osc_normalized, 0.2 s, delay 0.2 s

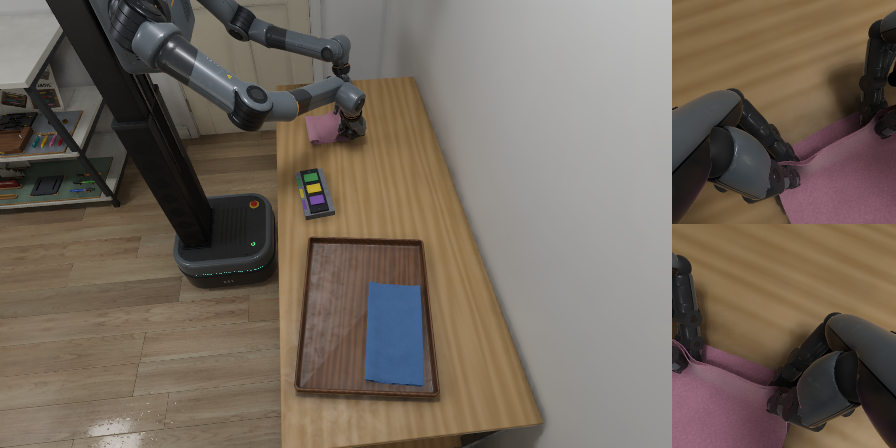R 572 -60 32, -52 37 -77, 84 5 -54, 0, tips 17 36 124, 24 50 125, 6 47 125, -14 43 56. L 565 48 32, -52 -38 -77, -84 5 54, 0, tips 17 -38 124, 24 -51 125, 6 -48 125, -14 -43 57. Base. Camera 437 -1127 953, 6 58 -81, 99 -11 -1

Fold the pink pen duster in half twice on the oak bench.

[0.004, 0.000, 0.024, 0.000, 0.000, 0.000, 0.99, -0.004, -0.092, 0.020, 0.010, 0.100, 0.021, 0.000, 0.108, 0.020, 0.000, -0.013, 0.026, 0.004, -0.002, 0.024, 0.000, 0.000, 0.000, 1.00, -0.017, 0.145, 0.059, 0.007, -0.123, 0.041, 0.000, -0.117, 0.037, -0.001, 0.008, 0.026, 0.000, 0.000, 0.000]
